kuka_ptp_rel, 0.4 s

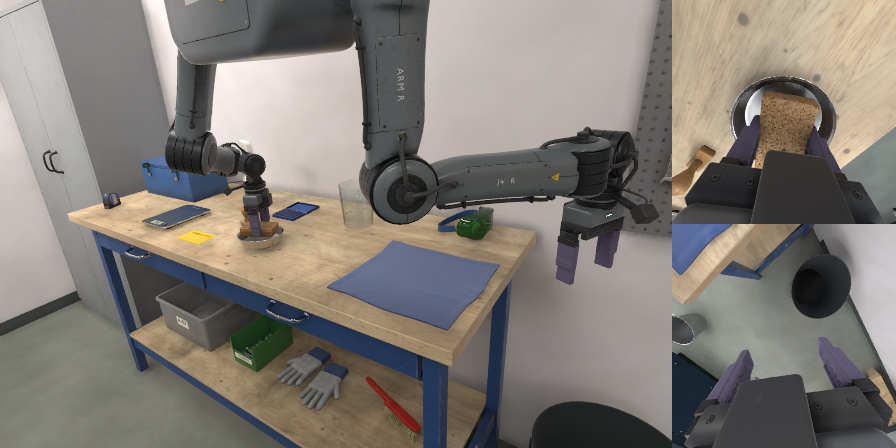R joints -4 -5 33 101 -30 -95 -78, 360 -390 150, 0 0 -100, 96 -26 0, 94. L joints -18 3 47 88 -54 -71 -48, 205 489 55, -1 0 -100, -82 -57 0, 61. Torso joints 757. Base. Camera -385 -606 528, 59 72 -37, 75 -66 -8

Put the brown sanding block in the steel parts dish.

L: PTP_REL {A1 -0.60, A2 1.29, A3 -2.13, A4 -1.90, A5 2.78, A6 1.99, A7 -0.71}
L: GRIP(41.9)
